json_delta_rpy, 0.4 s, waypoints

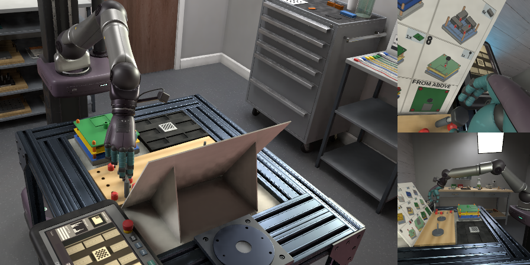R 789 -87 967, 0 0 -100, 88 -47 0, 45, tips 15 17 124, 24 77 125, 6 77 125, -10 40 66, -21 40 59. Base. Camera 1597 -443 1643, -69 49 -53, 53 84 9

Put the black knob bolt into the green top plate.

{"arm": {"position": {"x": -1.1, "y": 0.5, "z": 0.2}, "grip": 0.33, "thumb": {"thumb_x": 0.1, "thumb_y": 7.7, "thumb_z": 0.0}, "index": {"index_x": 0.0, "index_y": -6.8, "index_z": 0.0}, "middle": {"middle_x": 0.8, "middle_y": -7.2, "middle_z": 0.5}, "ring": {"ring_x": 0.0, "ring_y": 0.0, "ring_z": 0.2}, "little": {"little_x": 0.2, "little_y": 0.0, "little_z": 0.0}}, "base": {"forward": 0.0, "left": 0.1, "turn_left": 0.0}}
